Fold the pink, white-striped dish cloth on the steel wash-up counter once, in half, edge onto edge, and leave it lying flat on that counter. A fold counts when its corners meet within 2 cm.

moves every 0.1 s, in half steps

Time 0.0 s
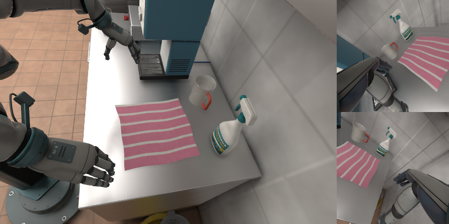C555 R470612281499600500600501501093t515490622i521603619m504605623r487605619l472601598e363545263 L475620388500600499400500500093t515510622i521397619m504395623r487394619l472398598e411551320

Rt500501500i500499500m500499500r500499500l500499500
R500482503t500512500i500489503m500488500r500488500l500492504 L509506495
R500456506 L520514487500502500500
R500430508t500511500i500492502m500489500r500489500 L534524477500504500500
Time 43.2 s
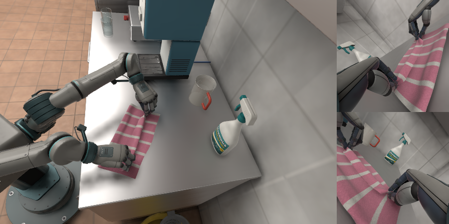C555 R488664305538593503592462507000t515547622i521560622m504559623r487553620l472556607e368635267 L502665359519595477439530573000t515456621i521443622m504444622r488449619l472447607e420635334

hold
hold
hold
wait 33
Rt502514493r500501500l501498500 L500498500t502487494i500508497m500502499r500499500l500499500
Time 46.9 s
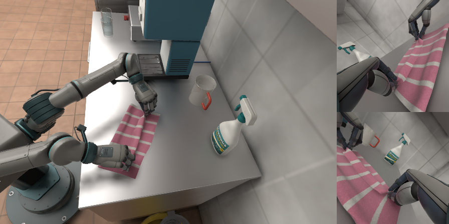C555 R488664305538592503592462507000t515547622i521560622m504559623r487553620l472556607e368635267 L502664359520595476439531573000t515456621i521443622m504444622r488449619l472447607e420635334

R499496501t501502497i500498499m500503499r500507500l500504501 L499494501t501498498i500501500m500496501r499492501l499492501
R496488501t500484500i500509501m500511501r500514500l499513501 L496488501t500515501i500490502m500488501r500484501l498485502
R493480501t500474500i500511500m500512500r500518501l500518500 L493482501t500524501i500485502m500484501r500475501l500481501
R489482502499502499500t500474501i500511501m500513501r500512500 L487484498500502500500t500524501i500486501m500486500r501483500l500485500
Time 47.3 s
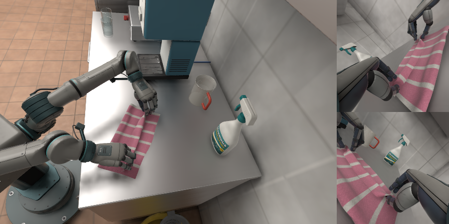C555 R487661306538592503592462507023t515530622i521568623m504569623r487569620l472570608e367634267 L501662360520595476439531573025t515471622i521432623m504431623r487429621l471430608e419634334

R484490504t500484500i500509500r500508499l501508499 L482492498500504500500t500514500i500488500m500491500r500491499l501490499
R483500505500502497500t500494500r500505499l501506499 L479500498500506500500l501494499
R484504504e483490494 L482504498500506500500t500501500i500497499
R490510501e495496488 L489510499
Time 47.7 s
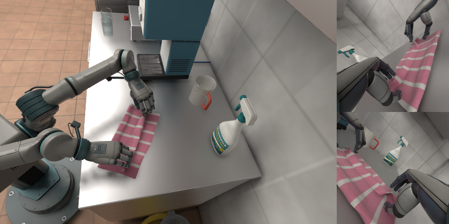C555 R484661306540592503591460506040t515520622i521575623m504575623r487575620l473577607e363632267 L497662359519595476442531576041t515480622i521424623m504425623r487425620l473423607e416633334

R499514501l500501500e500502492 L499514499i500501500
R510510499e507506496 L509512498
R517506495499500499500e514508498 L517504495
R517502489500500494500 L526500493499500499500
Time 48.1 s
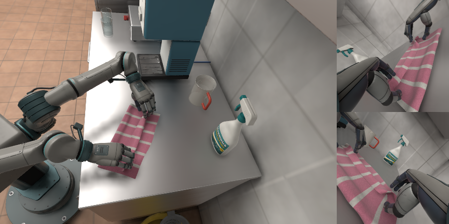C555 R486663306541591502591459506040t515520622i521575623m504575623r487575620l473577607e365633266 L499663358519595476442531576040t515480622i521425623m504425623r487425620l473422607e417633334

R518498487505498490500 L532500490497500494500
R518498484506498489500 L533500492498498491500
R519498482503498489500 L534498490496498493500
R519498482503498489500 L534498490496498493500
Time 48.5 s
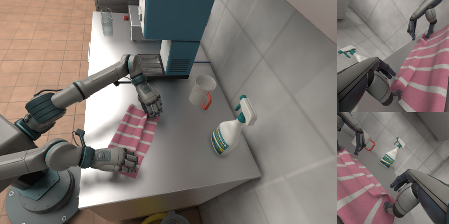C555 R490662302548588506587452506040t515520622i521575623m504575623r487575620l473577607e366633265 L507663356524593473443535574040t515480622i521425623m504425623r487425620l473422607e421636334

R519500485505498487500 L533500492495498491500
R518500484505498487500 L533500492496498490500
R518498484503496489500 L534500490498498491500
R518498484503496489500 L534498490496498493500
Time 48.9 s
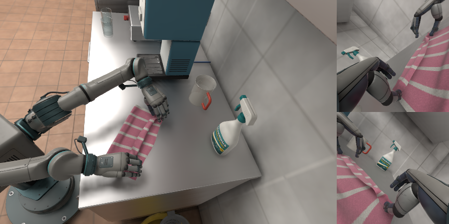C555 R495662299555583510583444506040t515520622i521575623m504575623r487575620l473577607e366633265 L515663354530591471445541573040t515480622i521425623m504425623r487425620l473422607e425638334

R518498484505498487500 L534498490496498493500e520516498
R518500487505498487500 L533498492496498490500e519516497
R518498487503498489500 L530498491496498493500
R513488488 L522490494
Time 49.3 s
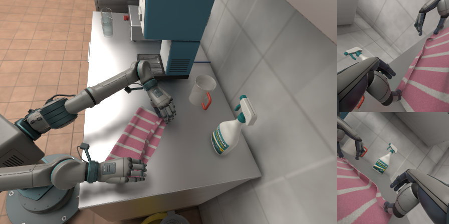C555 R499662296562578513578437505040t515520622i521575623m504575623r487575620l473577607e367634267 L522662352534589469446546571040t515480622i521425623m504425623r487425620l473422607e429641334

R506474489500504497500 L509476498499498499500
R499446487500512497500 L496446501
R494424484500516494500 L487424504
R493430477500516494500 L481432506
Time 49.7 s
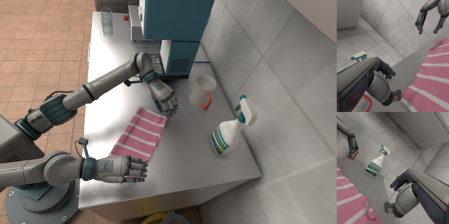C555 R499651293564576509576435500040t515520622i521575623m504575623r487575620l473577607e366633267 L521652352535588469446546570040t515480622i521425623m504425623r487425620l473422607e428640337

R497446470499516496500 L481448506
R502456466499514496500 L481456506497500500500
R502458463499514496500 L480456508
R501450448500518494500e500500494 L471452510
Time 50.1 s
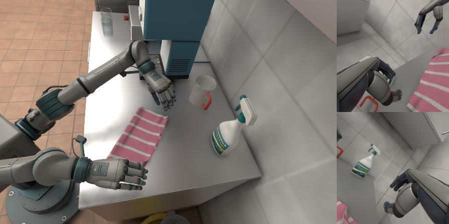C555 R499639284568574500573433491040t515520622i521575623m504575623r487575620l473577607e364632269 L516640354535588468446547570040t515480622i521425623m504425623r487425620l473422607e426637340

R501450436500518494500 L464450511500498500500
R501462445499514496500 L469460507
R500476465499510496500 L480476505
R502490485
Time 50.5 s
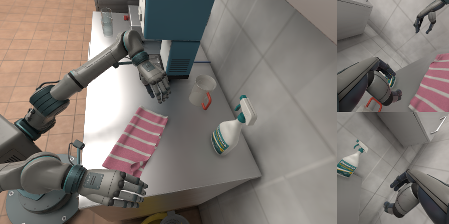C555 R499631274570571494570430484040t515520622i521575623m504575623r487575620l473577607e365633267 L510632356535588468445547569040t515480622i521425623m504425623r487425620l473422607e422634341

hold
L500500500
hold
hold
hold
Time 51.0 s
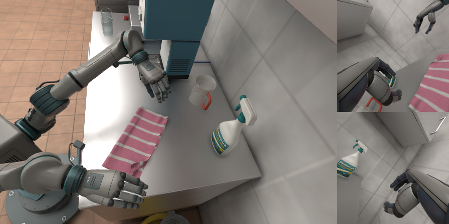C555 R499631274570571493570430484040t515520622i521575623m504575623r487575620l473577607e365633267 L510632356535588468445547569040t515480622i521425623m504425623r487425620l473422607e422634341

L496502490496506501500t500507500i500493500m500493500r500492500l500493499
L490502480493514504500
L484504468490522507500
L481508458487526509500t500503500
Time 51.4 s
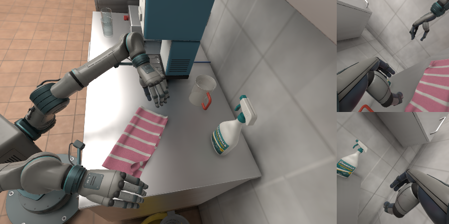C555 R499631274570571493570430484040t515520622i521575623m504575623r487575620l473577607e365633267 L507633350528587459452550572053t515486622i521418623m504418623r487417620l473416606e421633343

L478512449485528508500i500499500
L477516442485530508500
L476522435487530509500
L475528428487530509500
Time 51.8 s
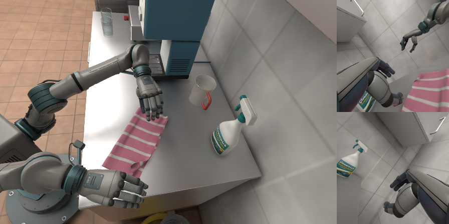C555 R499631274570571493570430484040t515520622i521575623m504575623r487575620l473577607e365633267 L502636339514584447464554576054t515487622i521418623m504418623r487417620l473416606e420633343

L474534421487530509500
L474540415487528509500
L476546414488522508500
L477552415491518505500
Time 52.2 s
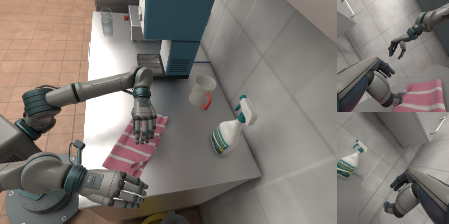C555 R499631274570571493570430484040t515520622i521575623m504575623r487575620l473577607e365633267 L496645320497578438475560576055t515487622i521418623m504418623r487417620l473416606e418633337

L484552426493514504500
L489548437496512504500e499514463
L492538456497508503500
L494526470
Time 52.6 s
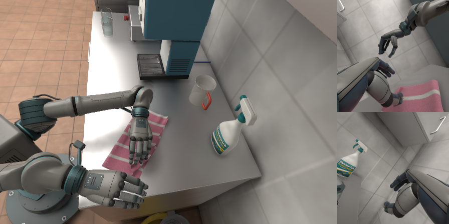C555 R499632274570571493570430484040t515520622i521575623m504575623r487575620l473577607e365633267 L493656305490575435481562576055t515487622i521418623m504418623r487417620l473416606e417635329

L498512486
hold
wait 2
L500500500
L500504497
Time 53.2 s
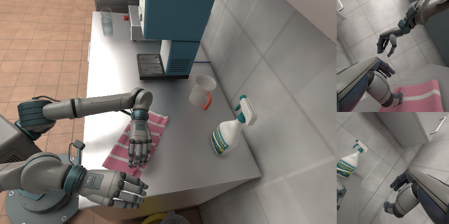C555 R499631274570571493570430484040t515520622i521575623m504575623r487575620l473577607e365633267 L493657304490575435481562576055t515487622i521418623m504418623r487417620l473416606e416636328

L502514493500502500500
L506518489
L511514482
L514506477
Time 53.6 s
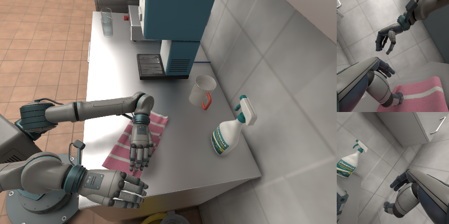C555 R499631274570571493570430484040t515520622i521575623m504575623r487575620l473577607e365633267 L494660301489575435481562576055t515487622i521418623m504418623r487417620l473416606e418637327

L515502475
L515500475499500499500
L517500474
L515500472
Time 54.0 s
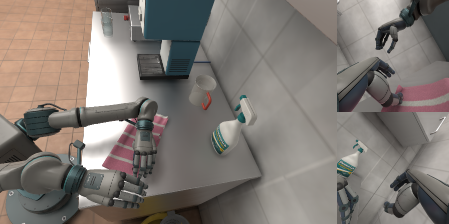C555 R499631274570571493570430484040t515520622i521575623m504575623r487575620l473577607e365633267 L498660295489575435482563576055t515487622i521418623m504418623r487417620l473416606e420640324

L515500472
L517498474
L517500474
L517500474497498500500
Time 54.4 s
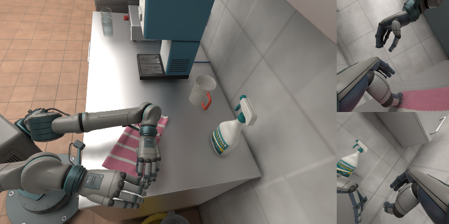C555 R499631274570571493570430484040t515520622i521575623m504575623r487575620l473577607e365633267 L502660290489575435482563576055t515487622i521418623m504418623r487417620l473416606e423643322

L515498472
L512492478499500499500
L506482486
L503472503
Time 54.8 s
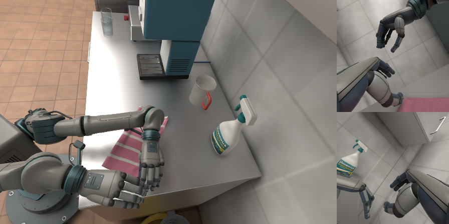C555 R499631274570571493570430484040t515520622i521575623m504575623r487575620l473577607e365633267 L504657285489575434482563575055t515487622i521418623m504418623r487417620l473416606e425645321

L500464521
L497462538
L495466551
L494472549
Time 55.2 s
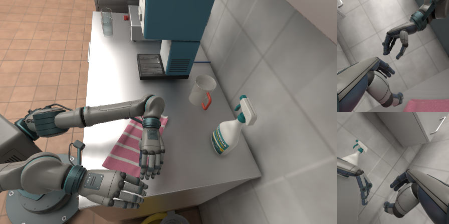C555 R499631274570571493570430484040t515520622i521575623m504575623r487575620l473577607e365633267 L503649294490575434482564575055t515487622i521418623m504418623r487417620l473416606e425642326

L495482539
L498490524
hold
hold
L500500500
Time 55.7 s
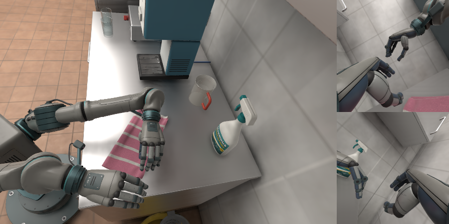C555 R499631274570571493570430484040t515520622i521575623m504575623r487575620l473577607e365633267 L502647299490575434482564575055t515487622i521418623m504418623r487417620l473416606e425641329

hold
L500504497503500500500
L502510493509502498500
L504516483516502494500
L504524478523504493500
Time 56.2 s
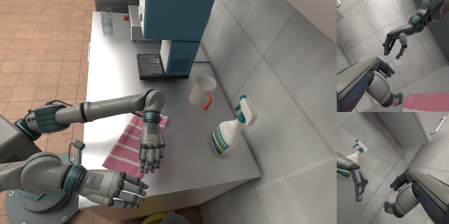C555 R499631274570571493570430484040t515520622i521575623m504575623r487575620l473577607e365633267 L503650297491579439484559579055t515487622i521418623m504418623r487417620l473416606e426641328

L505528473526504493500
L505528473527504491500
L504526475526504493500
L504524478523504493500
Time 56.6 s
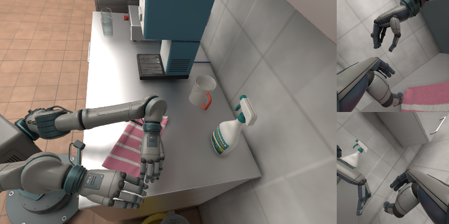C555 R499631274570571493570430484040t515520622i521575623m504575623r487575620l473577607e365633267 L504656292494590457490543590055t515487622i521418623m504418623r487417620l473416606e427644325

L504520480519504494500
L503514486513502496500
L502508493509502498500
L500504497
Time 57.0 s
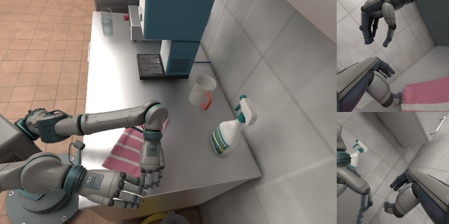C555 R499631274570571493570430484040t515520622i521575623m504575623r487575620l473577607e365633267 L505660289496594467493533594055t515487622i521418623m504418623r487417620l473416606e428646323

hold
hold
L500500500
L501506499
L501512499
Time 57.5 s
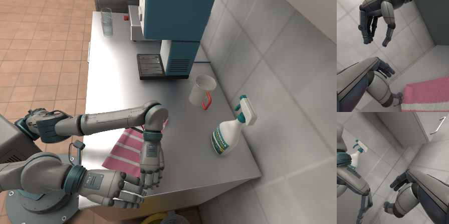C555 R499631274570571493570430484040t515520622i521575623m504575623r487575620l473577607e365633267 L505660289496594467493533594055t515487622i521418623m504418623r487417620l473416606e428646323

L501514499
L501510499
L501506499
hold
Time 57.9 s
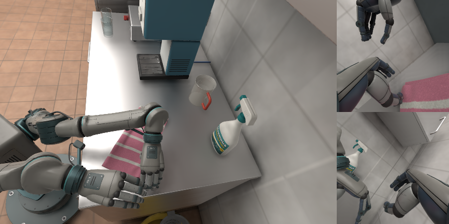C555 R499631274570571493570430484040t515520622i521575623m504575623r487575620l473577607e365633267 L505662289496594467493533594055t515487622i521418623m504418623r487417620l473416606e428647322

L500502500
L500502500
L501502499
L500502497
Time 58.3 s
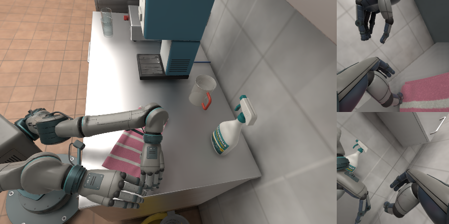C555 R499631274570571493570430484040t515520622i521575623m504575623r487575620l473577607e365633267 L505663289496594467493533594055t515487622i521418623m504418623r487417620l473416606e428647322

L499502499
L497502497
L496502493
L498502491
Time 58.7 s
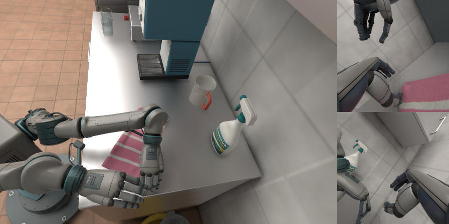C555 R499631274570571493570430484040t515520622i521575623m504575623r487575620l473577607e365633267 L505663288496594467493533594055t515487622i521418623m504418623r487417620l473416606e427647321

L498502491
L496502493
L496502493
L497502494
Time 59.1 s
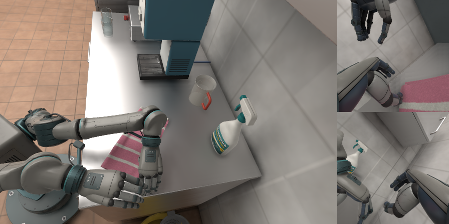C555 R499631274570571493570430484040t515520622i521575623m504575623r487575620l473577607e365633267 L504664286496594467493533594054t515487622i521418623m504418623r487417620l473416606e426647320

hold
hold
L497502500t501501500
hold
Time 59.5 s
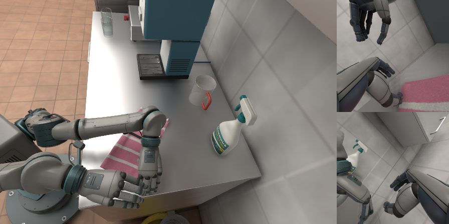C555 R499631274570571493570430484040t515520622i521575623m504575623r487575620l473577607e365633267 L504664286496594467493532594054t515487622i521418623m504418623r487417620l473416606e426647319

L494502500
L494500503t501502500
L496496501
L500492500
